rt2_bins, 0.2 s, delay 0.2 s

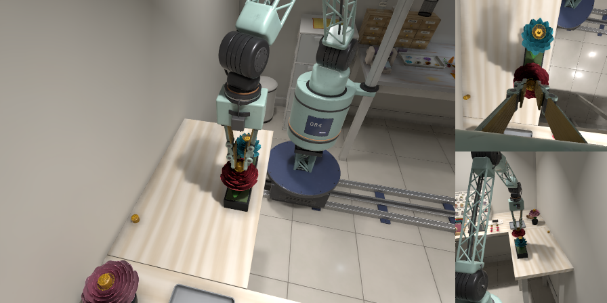R 724 -302 196, 0 0 -100, -1 100 0, 24. Base. Camera 1278 -208 788, -69 -17 -70, -23 97 0

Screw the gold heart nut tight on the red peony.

0 127 128 128 127 128 129 205 128 128 128
